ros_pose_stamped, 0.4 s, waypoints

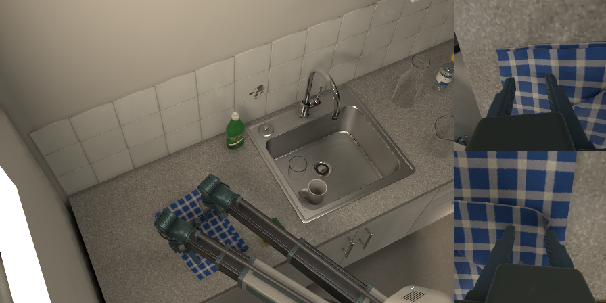R 357 631 944, 0 1 -100, 76 -65 0, 36. L 174 632 961, -6 -37 -93, 59 74 -33, 36. Camera -387 295 2710, 50 18 -85, 33 -95 -1
right_pose: {position: {x: 0.3566, y: 0.6311, z: 0.9436}, orientation: {x: -0.909, y: -0.417, z: -0.002, w: 0.003}}
right_gripper: {position: 0.0360}
left_pose: {position: {x: 0.1744, y: 0.6319, z: 0.9608}, orientation: {x: 0.310, y: 0.931, z: -0.188, w: 0.033}}
left_gripper: {position: 0.0359}

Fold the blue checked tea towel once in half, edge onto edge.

right_pose: {position: {x: 0.3571, y: 0.6307, z: 0.9368}, orientation: {x: -0.909, y: -0.417, z: -0.002, w: 0.003}}
left_pose: {position: {x: 0.1751, y: 0.6313, z: 0.9540}, orientation: {x: 0.310, y: 0.931, z: -0.188, w: 0.033}}
